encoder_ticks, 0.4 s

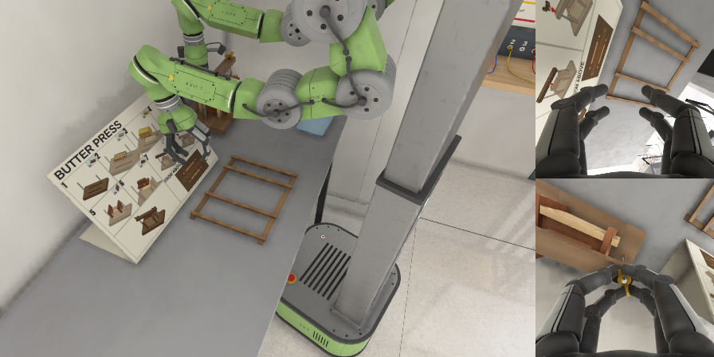R joints -28 38 16 47 136 126 31, 584 70 167, 0 0 -100, -67 74 0, 0, tips 18 -12 146, 18 1 144, -18 11 146, -18 -2 144. L joints 20 -30 85 45 66 -157 83, 375 309 160, -27 -7 -96, -78 -57 26, 46, tips 18 30 146, 18 -31 147, -18 -31 146, -18 31 146. Torso joints 810. Base. Camera -200 742 819, 41 -54 -74, -79 -61 0
1731,2486,2227,2582,3590,3486,2399,0,18,-12,146,18,1,144,-18,11,146,-18,-2,144,2271,1709,3015,2560,2804,263,2995,46,18,30,146,18,-31,147,-18,-31,146,-18,31,146,810,0,0,2048

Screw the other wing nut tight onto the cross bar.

1731,2492,2212,2597,3581,3495,2578,0,19,18,128,18,-30,120,-18,-34,110,-18,26,124,2271,1704,3018,2563,2804,263,2995,46,18,31,146,18,-32,146,-18,-31,146,-18,31,146,810,0,0,2048
